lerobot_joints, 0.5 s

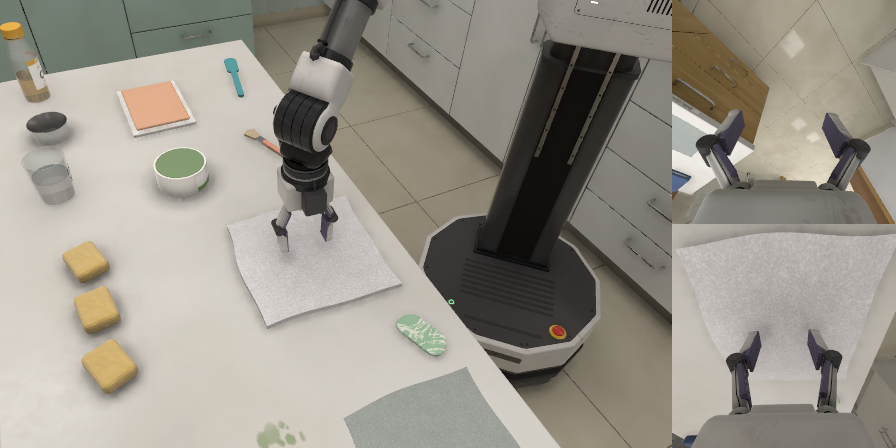R joints 109 20 64 -9 -44 -53, 653 -434 900, 0 0 -100, -65 76 0, 61. L joints 124 0 68 0 -56 0, 680 247 1054, 0 0 -100, 0 100 0, 96. Torso joints 727. Camera 1205 -227 1518, -68 -19 -71, -32 95 4
{"right_j1.pos": 108.8, "right_j2.pos": 19.9, "right_j3.pos": 63.7, "right_j4.pos": -9.2, "right_j5.pos": -44.0, "right_j6.pos": -52.9, "right_grip.pos": 64, "left_j1.pos": 124.2, "left_j2.pos": 0.0, "left_j3.pos": 68.0, "left_j4.pos": 0.1, "left_j5.pos": -55.9, "left_j6.pos": -0.1, "left_grip.pos": 100, "t1.pos": 726.8}

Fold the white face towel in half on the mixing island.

{"right_j1.pos": 107.5, "right_j2.pos": 19.9, "right_j3.pos": 62.9, "right_j4.pos": -7.6, "right_j5.pos": -43.7, "right_j6.pos": -54.2, "right_grip.pos": 64, "left_j1.pos": 124.2, "left_j2.pos": 0.0, "left_j3.pos": 68.1, "left_j4.pos": 0.1, "left_j5.pos": -55.9, "left_j6.pos": -0.1, "left_grip.pos": 100, "t1.pos": 726.8}
